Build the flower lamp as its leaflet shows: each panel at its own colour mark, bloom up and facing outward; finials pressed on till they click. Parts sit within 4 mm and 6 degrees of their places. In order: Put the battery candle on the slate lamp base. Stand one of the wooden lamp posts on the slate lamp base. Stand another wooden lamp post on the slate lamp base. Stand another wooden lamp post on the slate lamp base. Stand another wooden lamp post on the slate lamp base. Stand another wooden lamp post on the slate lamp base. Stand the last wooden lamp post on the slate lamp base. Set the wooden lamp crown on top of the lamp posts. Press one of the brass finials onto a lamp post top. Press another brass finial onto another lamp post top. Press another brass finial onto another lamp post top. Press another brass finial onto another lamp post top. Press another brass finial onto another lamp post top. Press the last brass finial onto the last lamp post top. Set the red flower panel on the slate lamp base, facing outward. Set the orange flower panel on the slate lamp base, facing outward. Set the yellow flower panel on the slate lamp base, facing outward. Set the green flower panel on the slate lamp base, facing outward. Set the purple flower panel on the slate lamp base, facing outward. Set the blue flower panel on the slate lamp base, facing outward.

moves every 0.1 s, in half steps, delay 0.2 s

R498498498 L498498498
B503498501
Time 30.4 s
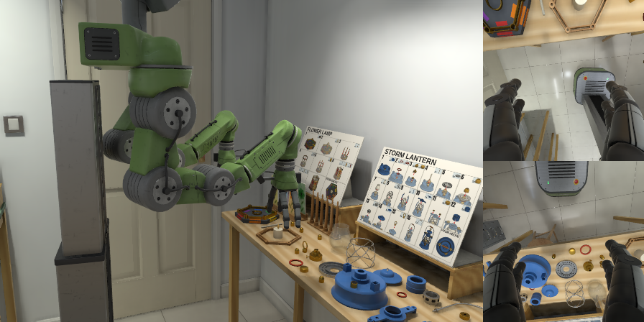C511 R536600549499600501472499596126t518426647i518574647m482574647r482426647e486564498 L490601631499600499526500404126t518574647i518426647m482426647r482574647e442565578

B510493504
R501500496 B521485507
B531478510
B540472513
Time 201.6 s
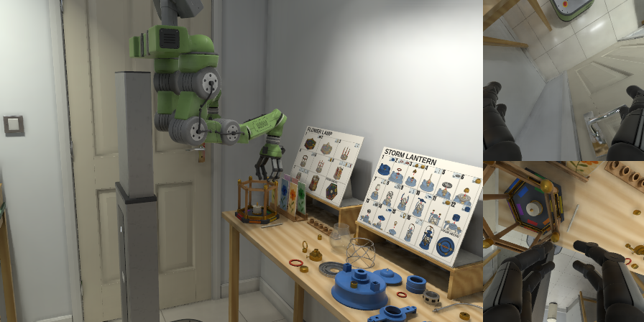C511 R540602670488598488570500428030t518477646i518523646m482523647r482477647e490547623 L463581801499600501401499515126t518596631i518404633m482403633r482596632e439536728

R585520430500542498500
R584518433500540498500
R584522433500540498500
R581528431500540498500
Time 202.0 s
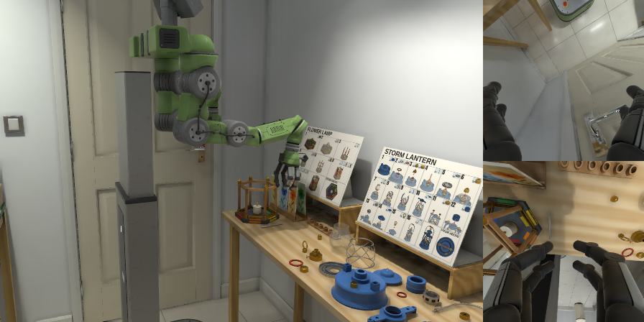C511 R558607655484598492545500411030t518477646i518523646m482523647r482477647e499547621 L463581801499600501401499515126t518596631i518404633m482403633r482596632e439536728

R574540434499542496500
R567552442499544496500
R556570450499544496500
R546584460500544498500
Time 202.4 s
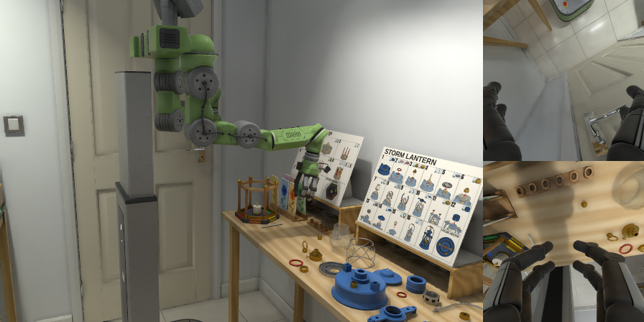C511 R574615641482598497515500401030t518477646i518523646m482523647r482477647e510548617 L463581800499600501401499515126t518596631i518404633m482403633r482596632e439536728

R537590467500540498500
R530582476499534496500
R518566485499524496500
R507548495499512496500
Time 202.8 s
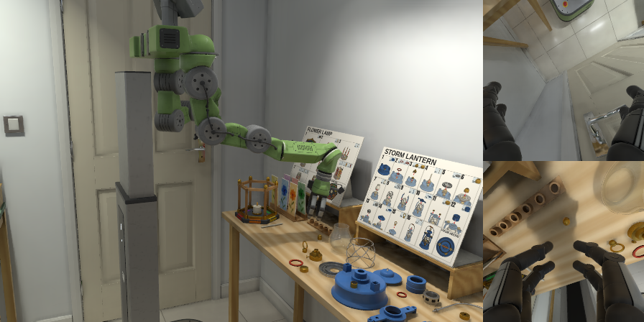C511 R582633633481598502486499401030t518477646i518523646m482523647r482477647e519552615 L463581800499600501401499515126t518596631i518404633m482403633r482596632e439536728

R502524500
R500506500
hold
hold
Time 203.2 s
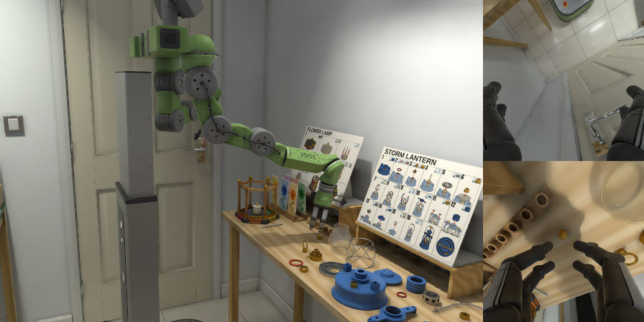C511 R583640633483598502480499402030t518477646i518523646m482523647r482477647e521554615 L463581800499600501401499515126t518596631i518404633m482403633r482596632e439536728

hold
hold
R498514498500502500500e506490501
R496528499
R494534499
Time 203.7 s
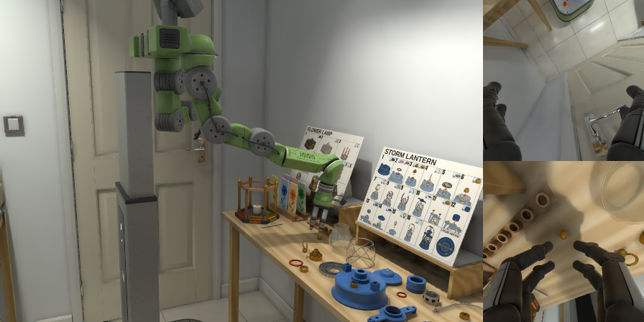C511 R583640633483599502480499402030t518477646i518523646m482523647r482477647e521553615 L463581800499600501401499515126t518596631i518404633m482403633r482596632e439535728

R496534499502500498500
R497528496
R499520496
R498510498
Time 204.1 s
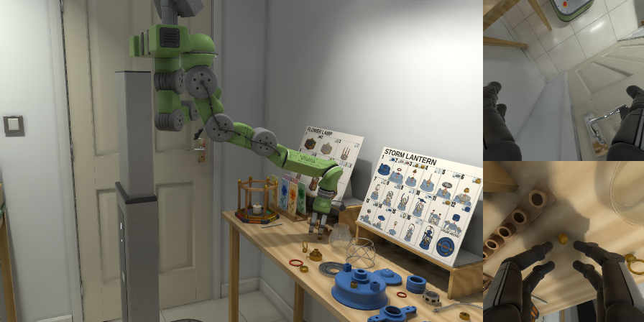C511 R583648633483599503480499402030t518477646i518523646m482523647r482477647e523554615 L463581800499600501401499515126t518596631i518404633m482403633r482596632e439535728

hold
hold
hold
Rt500504500i500495500m500494500r500505500
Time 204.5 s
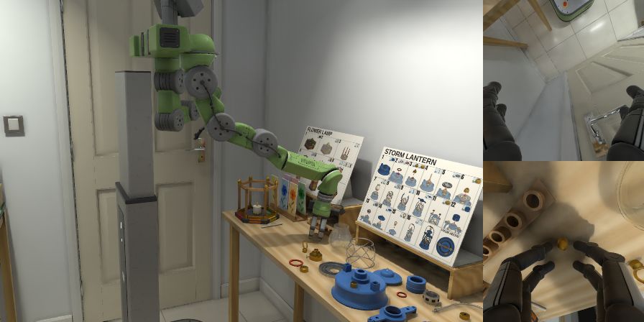C511 R583650633484599503480500402030t518477646i518523646m482523647r482477647e523555615 L463581800499600501401499515126t518596631i518404633m482403633r482596632e439535728

hold
Rt500504500i500495500m500494500r500505500
Rt500504500i500495500m500494500r500505500
Rt500504500i500495500m500494500r500505500
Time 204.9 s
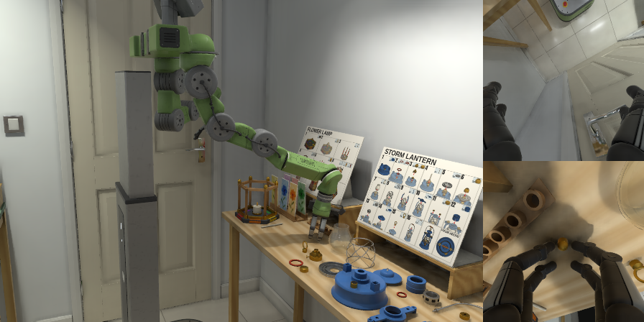C511 R583650633484599503480500402022t518481646i518519647m482517647r482482647e523555615 L463581800499600501401499515126t518596631i518404633m482403633r482596632e439535728

Rt500504500i500495500m500494500r500505500
Rt500504501i500495500m500494500r500505500
Rt500499500i500500499m500494500r500505500
Rm500494500r500505500
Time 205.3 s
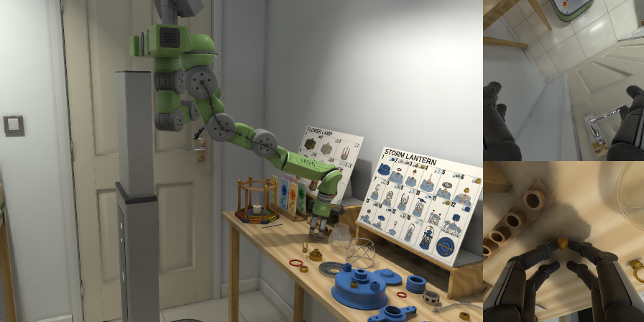C511 R583650633484599503480500402014t518485647i518515647m482511647r482487647e523555615 L463581800499600501401499515126t518596631i518404633m482403633r482596632e439535728

Rr500505500
Rr500505500
Rt500504499i500496499m500494497r500505498
Rt500509497i500489496m500487493r500511494
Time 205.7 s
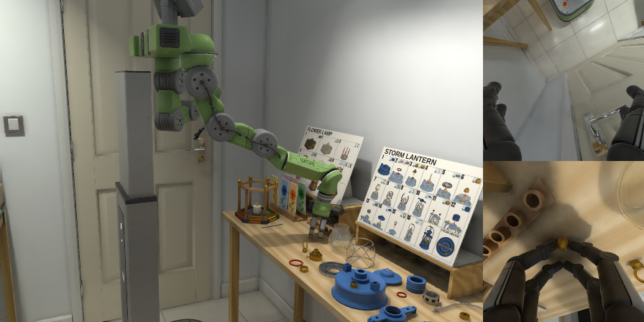C511 R583650633484599503480500402016t518483647i518515646m482506648r482492647e523555615 L463581800499600501401499515126t518596631i518404633m482403633r482596632e439535728

Rt500513495i500482493m500481490r500517491
Rm500482490r500517491
Ri500483493
hold
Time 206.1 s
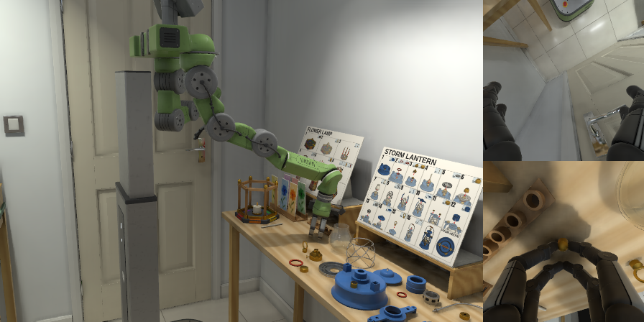C511 R583650633484599503480500402011t518486646i518513645m482504646r482494646e523555615 L463581800499600501401499515126t518596631i518404633m482403633r482596632e439535728

R498490498
R496474501500498500500e492502499
R489456506500490500500e478502500 Le502502502
R472444513500480500500
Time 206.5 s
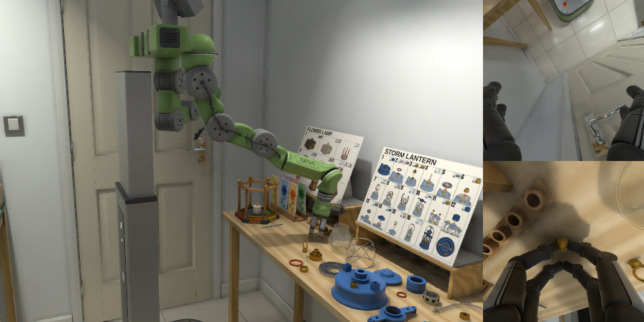C511 R583647633484599503480500402011t518486646i518513645m482504646r482494646e522555615 L463581800499600501401499515126t518596631i518404633m482403633r482596632e439535728

R457434520500468500500
R444426526498460502500
R437422533498454502500
R429428537500454502500
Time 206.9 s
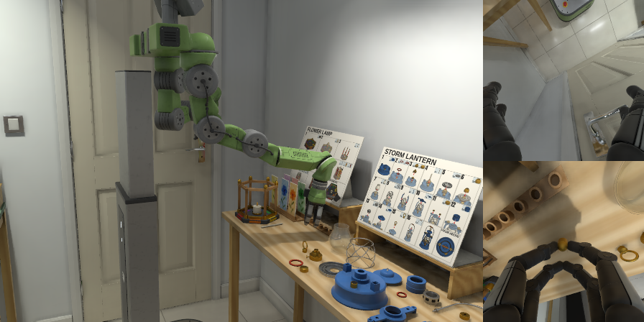C511 R575634637484599499501499400011t518486646i518513645m482504646r482494646e511555616 L463581800499600501401499515126t518596631i518404633m482403633r482596632e439536728

R421438538501454504500
R416448543499456504500
R415456545499458504500
R413462548501458504500
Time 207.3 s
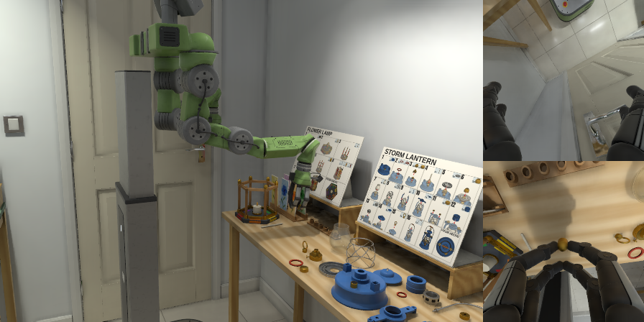C511 R560620647486599494533499406011t518486646i518513645m482504646r482494646e497553617 L463581800499600501401499515126t518596631i518404633m482403633r482596632e439536728

R413466548501456504500e454500502
R411466550500456502500e456502502
R411464550500458502500e462502501
R413460550501462504500e468498504
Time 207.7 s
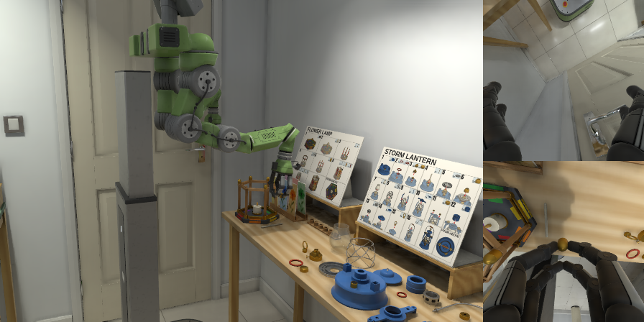C511 R542612658489599489561498421011t518486646i518513645m482504646r482494646e486552616 L463581800499600501401499515126t518596631i518404633m482403633r482596632e439536729

R413464550499462504500e475498506
R414468552498460502500
R419478549500458502500
R428490543500460502500
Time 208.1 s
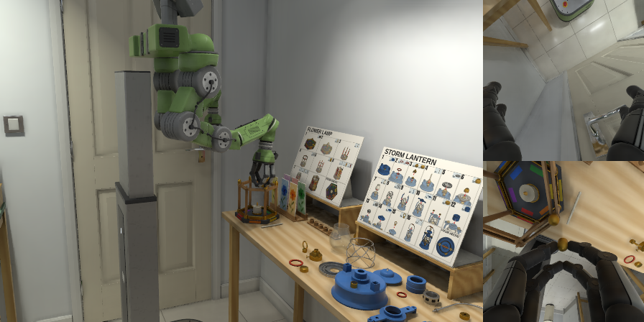C511 R523605669492599486581498442011t518486646i518513645m482504646r482494646e479551617 L463581800499600501401499515126t518596631i518404633m482403633r482596632e439536729

R445504532500468502500
R467518520500482502500
R485520509500492502500
R494510501
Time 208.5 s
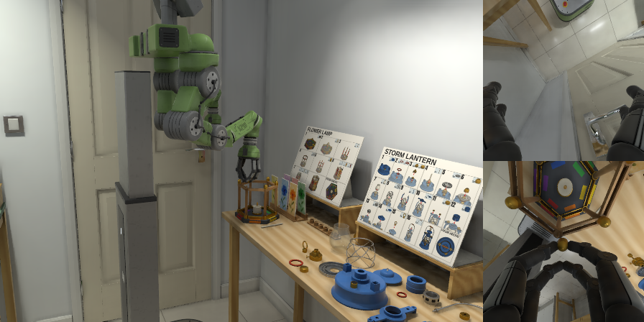C511 R512605677495599484592498461011t518486646i518513645m482504646r482494646e476551618 L463581801499600501401499515126t518596631i518404633m482403633r482596632e439536729

hold
hold
hold
R499502496
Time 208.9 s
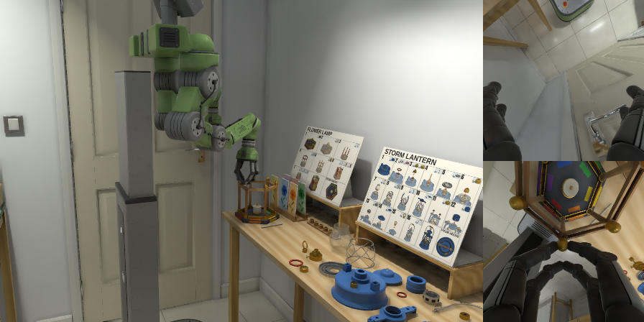C511 R511606678495599484593499463011t518486646i518513645m482504646r482494646e476552619 L463581800499600501401499515126t518596631i518404633m482403633r482596632e439536728

R500508498
R500510498
R499510496
R499510496
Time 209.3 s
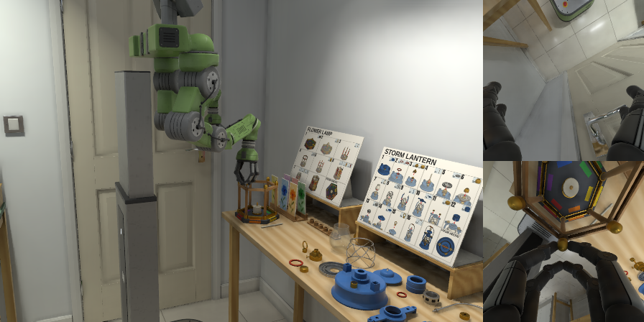C511 R511608678495599484593499462011t518486646i518513645m482504646r482494646e476553619 L463581801499600501401499515126t518596631i518404633m482403633r482596632e439536729

R497510496
R499510496
R500510498
R500508498
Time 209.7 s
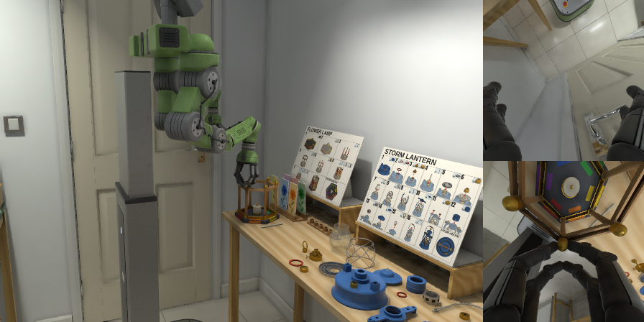C511 R511610678495599484593499463011t518486646i518513645m482504646r482494646e476554618 L463581800499600501401499515126t518596631i518404633m482403633r482596632e439536729

hold
hold
R499502496
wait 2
Rt500506498i500492497m500491496r500509496
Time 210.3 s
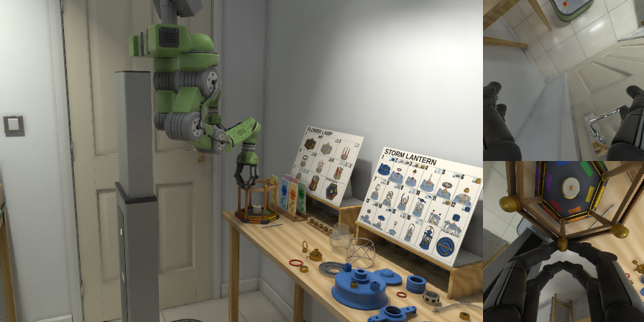C511 R511611678495599484593499462011t518486646i518513646m482505646r482493646e476555618 L463581800499600501401499515126t518596631i518404633m482403633r482596632e439536729

Rt500500501i500499500m500499500r500501500
Rt500499500i500501500m500501500r500499500
Rt500499500i500501500m500501500r500499500
Rt500498499i500502500m500502499r500498499
Rt500498499i500503500m500502499r500498499
Rt500493500i500508501m500510500r500490500
Rt500495501i500510502m500513501r500490501
Rt500498501i500511502r500492501
Rt500502500i500510502
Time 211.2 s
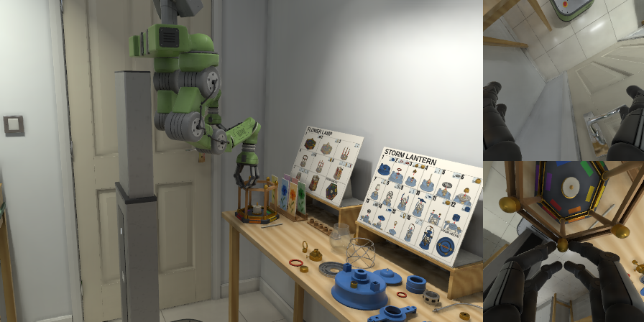C511 R511611678495599484593499463021t518479646i518517645m482512646r482486646e476555618 L463581801499600501401499515126t518596631i518404633m482403633r482596632e439536729

R500488498t500502500i500509502m500502500r500498500
R502468498i500508502e503490506
R508458501502494500500i500500501
R517464507502484498500i500494500
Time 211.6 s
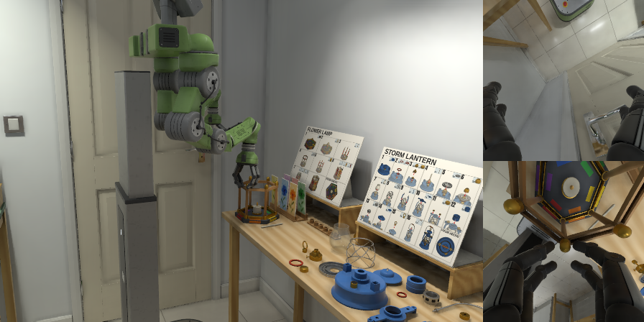C511 R511609678495599484593499463030t518480646i518526647m482520647r482481647e476554619 L463581801499600501401499515126t518596631i518404633m482403633r482596632e439536729

R536476518503476495500i500493499
R557484535505472493500
R575490548505472493500
R587494556505472493500
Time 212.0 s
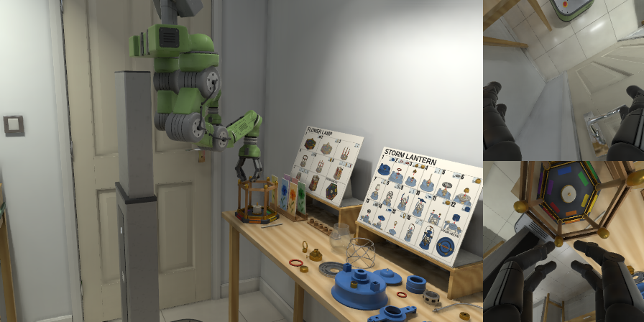C511 R517603681499599486597497475026t518480647i518522647m482520647r482480647e480553624 L463581800499600501401499515126t518596631i518404633m482403633r482596632e439536729

R592496561507468493500i500499500
R592496561509464492500
R590494561511462492500
R588492562513464492500
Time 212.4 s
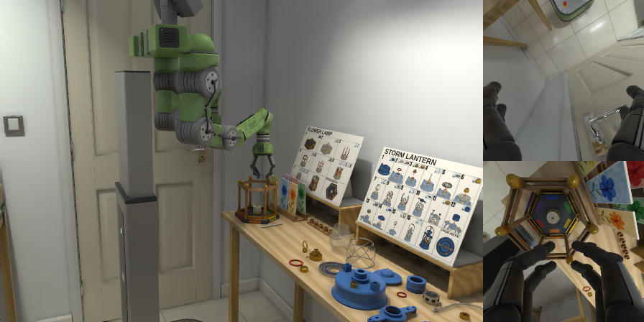C511 R535602694506599489600494497024t518480647i518520646m482520647r482480647e491553637 L463581801499600501401499515126t518596631i518404633m482403633r482596632e439536728

R588492562511466492500
R590496559511468492500
R582498553511470494500
R566498543511468494500
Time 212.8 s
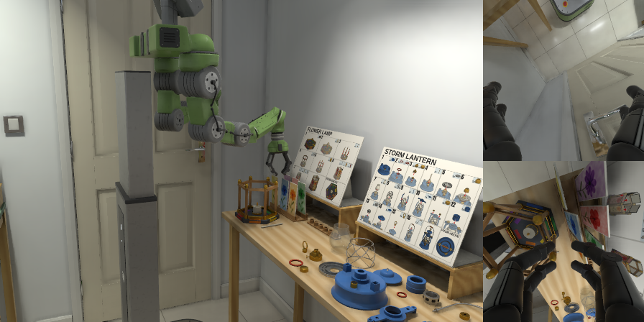C511 R554601708511599497597490522024t518480647i518520646m482520647r482480647e503549648 L463581800499600501401499515126t518596631i518404633m482403633r482596632e439536728

R546504531510474496500
R523516516508484497500
R509518507
hold
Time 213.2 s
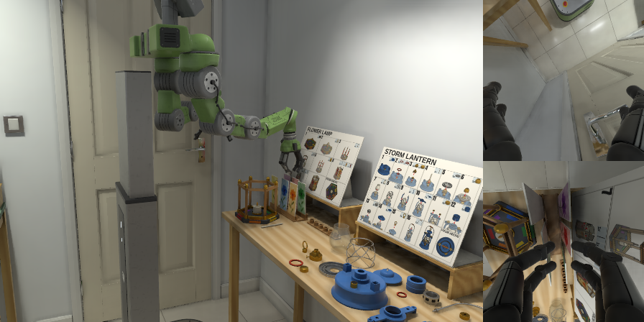C511 R566602717512599505591487539024t518480647i518520646m482520647r482480647e510545653 L463581801499600501401499515126t518596631i518404633m482403633r482596632e439536728

hold
hold
hold
R500510498e502488500
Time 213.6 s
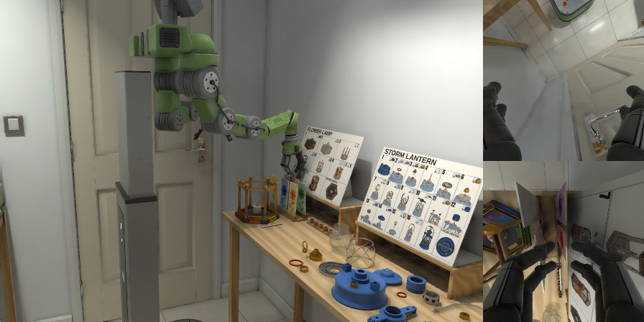C511 R567604718513599506590485541024t518480647i518520646m482520647r482480647e509545653 L463581800499600501401499515126t518596631i518404633m482403633r482596632e439536728

R500520498e502490500
R499516496500498500500e502498502 Le500496502
hold
hold
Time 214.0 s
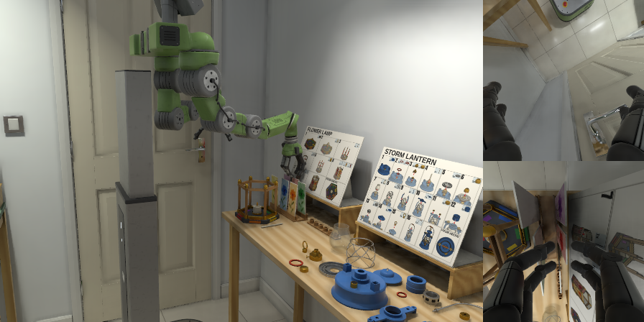C511 R567606718513599507590485541024t518480647i518520646m482520647r482480647e510545653 L463581801499600501401499515126t518596631i518404633m482403633r482596632e439535728

hold
hold
R498502498
R497506496
R499508496
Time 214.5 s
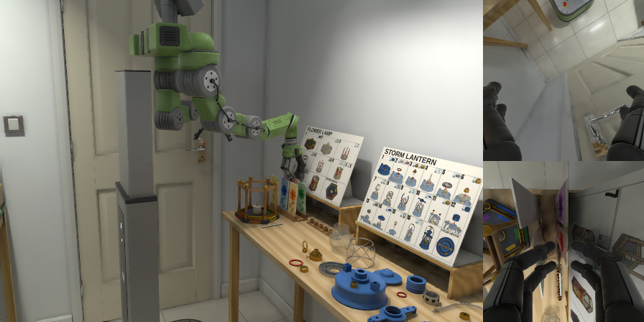C511 R567607718513599507590485541024t518480647i518520646m482520647r482480647e510545653 L463581801499600501401499515126t518596631i518404633m482403633r482596632e439535728

R499510496502500498500
R499510496
R497512496
R499510496
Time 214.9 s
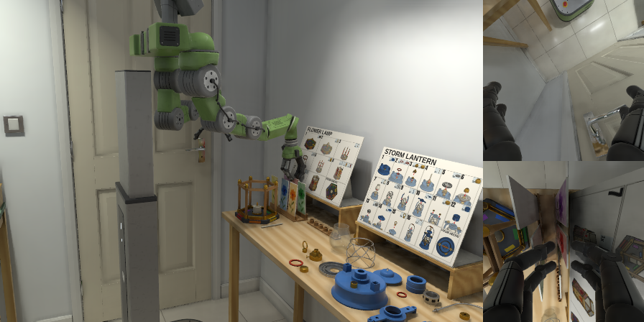C511 R567609718514599507590484541024t518480647i518520646m482520647r482480647e509546652 L463581801499600501401499515126t518596631i518404633m482403633r482596632e439535728

R497508496
R497506496
R497504496
R499502496
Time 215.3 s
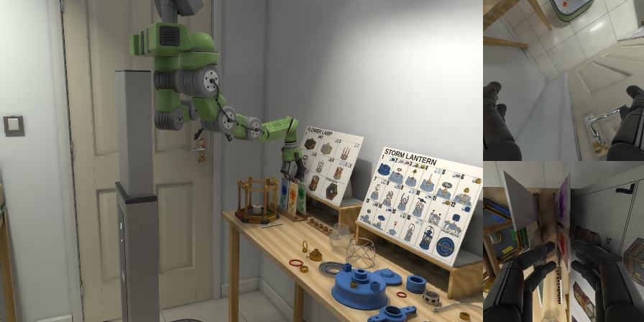C511 R567611718514599507590484541024t518480647i518520646m482520647r482480647e509547652 L463581801499600501401499515126t518596631i518404633m482403633r482596632e439535728

hold
hold
hold
Rt500505500i500495500m500494500r500505500
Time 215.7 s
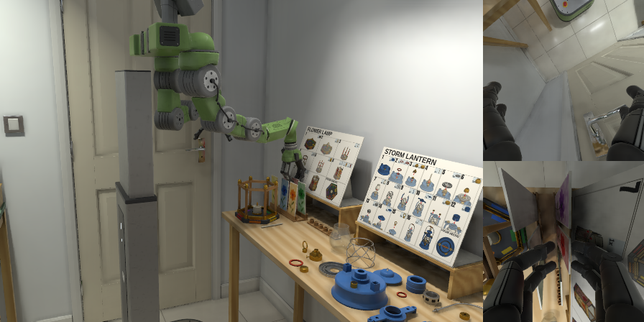C511 R567612718514599507590484541024t518480647i518520646m482520647r482480647e509547652 L463581801499600501401499515126t518596631i518404633m482403633r482596632e439535728

hold
Rt500505500i500495500m500494500r500505500
Rt500505500i500495500m500494500r500505500
Rt500505500i500495500m500494500r500505500
Rt500505500i500495500m500494500r500505500
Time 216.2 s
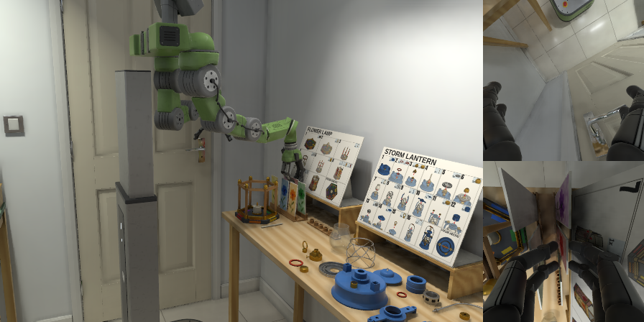C511 R567612718514599507590484541012t518487647i518514647m482513647r482486647e509547652 L463581801499600501401499515126t518596631i518404633m482403633r482596632e439535728

Rt500505500i500495500m500494500r500505500
Rt500505500i500495500m500495500r500505500
R497494496499500504500t500503500i500495500m500499499r500506500
R493488497495500509500t500506497i500491496m500489495r500509496
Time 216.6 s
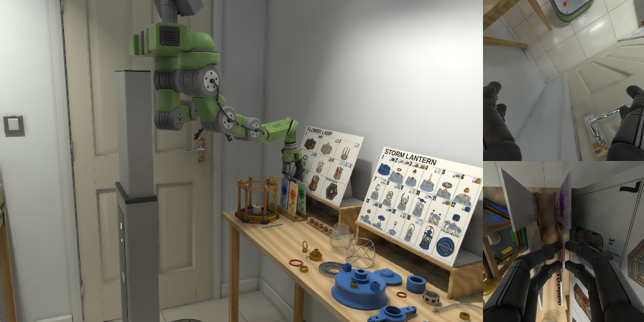C511 R567612718514599507590484541001t518492647i518509647m482508648r482491647e509547652 L463581801499600501401499515126t518596631i518404633m482403633r482596632e439535728

R493482495494500511500t500519489i500473484m500470482r500527484
R493478495494500511500t500530480i500460469m500457467r500540469
R493466495497500509500t500532477i500457465m500455462r500543464
R493450495
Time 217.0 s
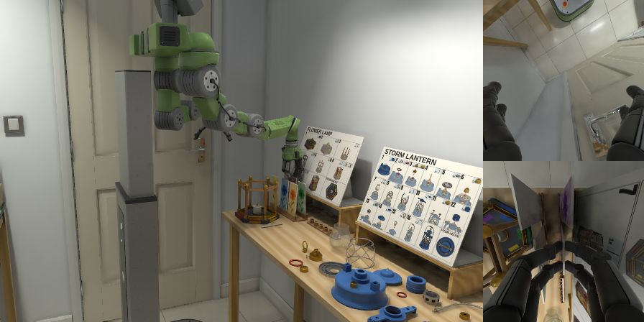C511 R566609717507600503591492542000t518494646i518507646m482506646r482493646e512542655 L463581801499600501401499515126t518596631i518404633m482403633r482596632e439535728

R493432493500502500500m500456463
R491412493502502498500
R489400494501500496500
R487394494e494466499
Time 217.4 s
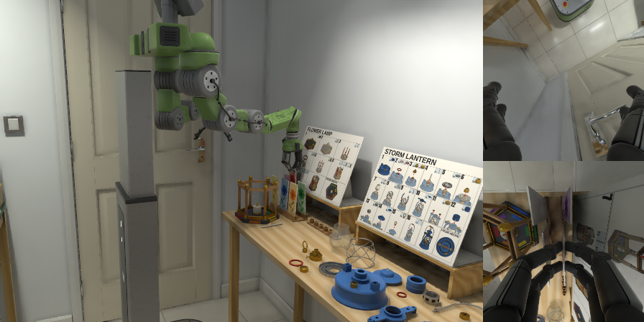C511 R565596717507600504591492541000t518495645i518507646m482506646r482494646e511538654 L463581801499600501401499515126t518596631i518404633m482403633r482596632e439535728

R481396493502500498500e492470503
R472404491501500496500
R459426487501500496500
R449456487
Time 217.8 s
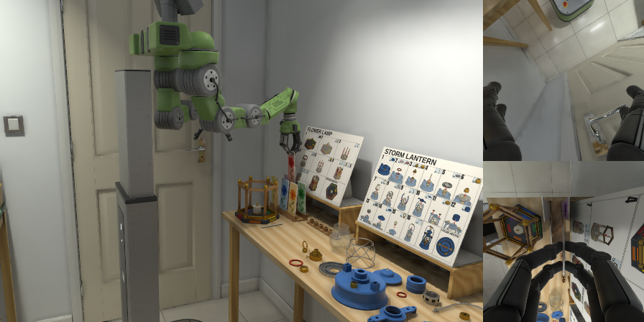C511 R561574716510599506590488541000t518495645i518507646m482506646r482494646e508533652 L463581801499600501401499515126t518596631i518404633m482403633r482596632e439534728

R451478498500500498500
R467490518499500496500
R486494535502500498500
R503498540
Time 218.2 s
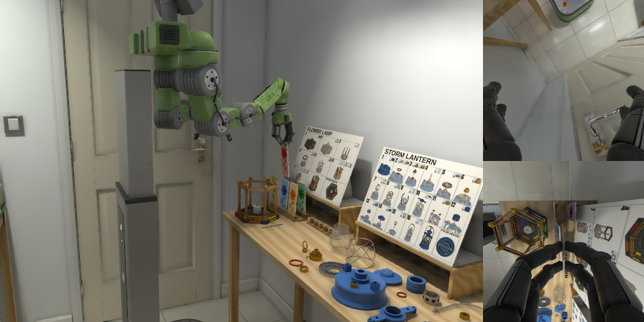C511 R552568717513599506590485541000t518495645i518507646m482506646r482494646e502532651 L463581800499600501401499515126t518596631i518404633m482403633r482596632e439535728

R507496529
R504498511500500498500
hold
hold
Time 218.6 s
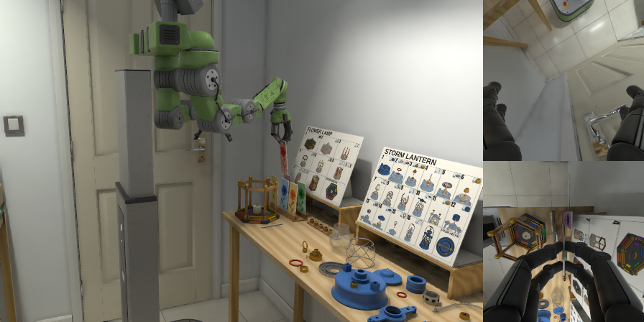C511 R553568723513599506590485541000t518495645i518507646m482506646r482494646e504529656 L463581801499600501401499515126t518596631i518404633m482403633r482596632e439535728

R497496494502500500500
hold
B499499500
B494492499
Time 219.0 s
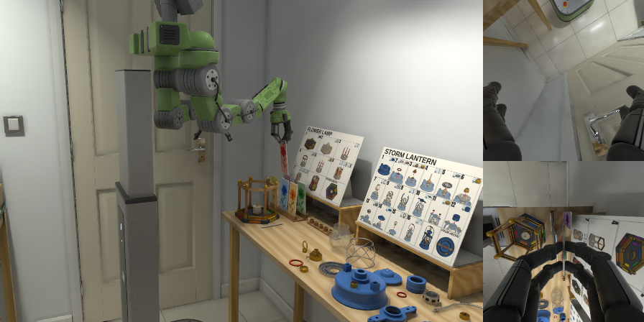C511 R553567723514599507590484541000t518495645i518507646m482506646r482494646e503529656 L463581800499600501401499515126t518596631i518404633m482403633r482596632e439535728

Rt500530479i500457465 B486480498
B477468497
B472462497
B472462497
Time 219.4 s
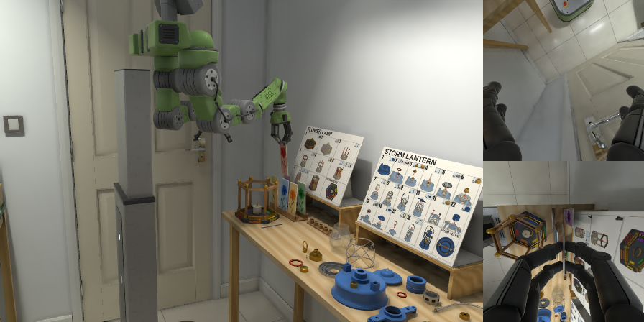C511 R552568716514599506590485541000t518495645i518507646m482506646r482494646e502530646 L462582794499600500401499515126t518596631i518404633m482403633r482596632e437534718

B478469497
B487482498
hold
hold
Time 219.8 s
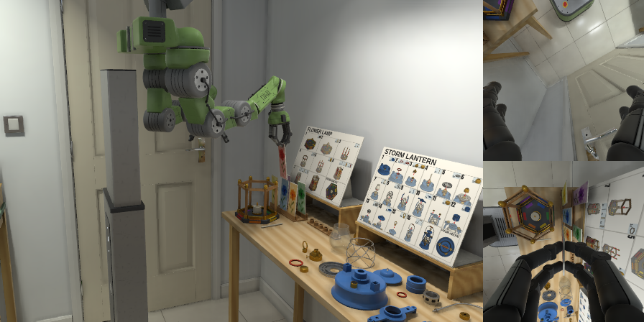C511 R548566693514599508590484540000t518495645i518507646m482506646r482494646e499529630 L459579772500600502401499516126t518596631i518404633m482403633r482596632e435535703

hold
R500500500
hold
hold
